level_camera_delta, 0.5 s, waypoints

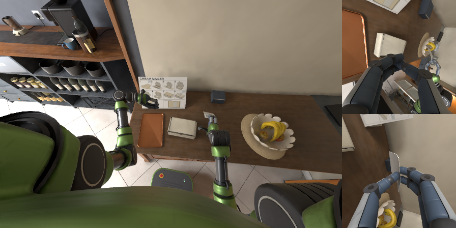R 259 658 360, 18 35 92, 6 -94 34, 0, tips 0 -6 145, 12 7 146, -12 6 146. L -97 659 458, 70 71 4, 71 -70 4, 0, tips 0 -1 141, 12 2 144, -12 3 143. Base. Camera 950, 0 86 51, 100 0 0

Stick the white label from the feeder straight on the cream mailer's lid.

R423572511t500508497i500491496m500486493 L500499500500500499500t500483489i500514492m500514492 B500500500
